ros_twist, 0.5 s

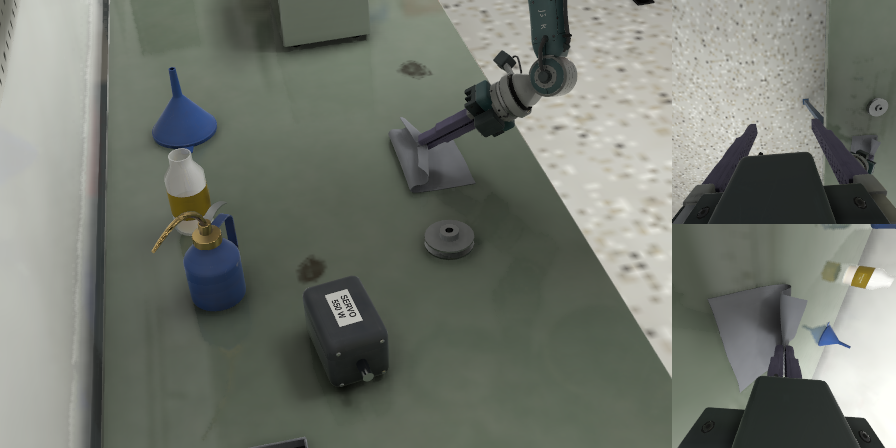R -49 -351 42, -34 -75 -57, -2 -60 80, 2. L 241 -13 294, 0 0 -100, 0 -100 0, 80. Camera 1156 -660 897, -77 9 -63, 18 98 -7

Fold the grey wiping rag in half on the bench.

right_twist: {linear: {x: 0.004, y: 0.076, z: -0.027}, angular: {x: -0.08, y: -0.01, z: 0.00}}
right_gripper: {position: 0.004}
left_twist: {linear: {x: 0.000, y: 0.000, z: 0.000}, angular: {x: 0.00, y: 0.00, z: 0.00}}
left_gripper: {position: 0.080}
